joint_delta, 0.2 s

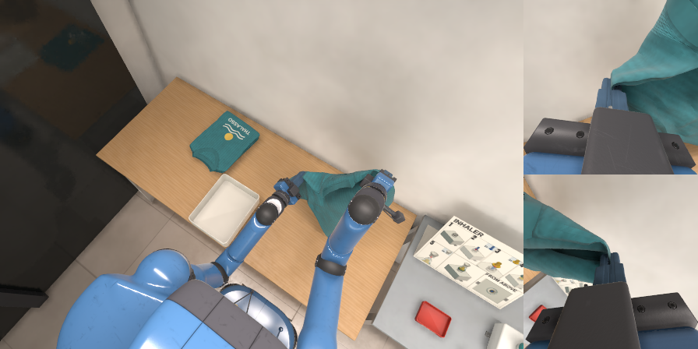R joints -16 59 110 -19 -112 -86, 677 -116 1539, 84 -8 -53, 53 -5 85, 3. L joints -11 8 123 -9 -51 -27, 645 130 1296, 98 -7 -17, -16 -82 -55, 3. Torso joints 845. Base. Camera 149 -31 2388, 34 24 -91, 57 -82 0

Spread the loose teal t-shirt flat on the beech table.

R511490527512499492497 L519530535527422399498 B500500500
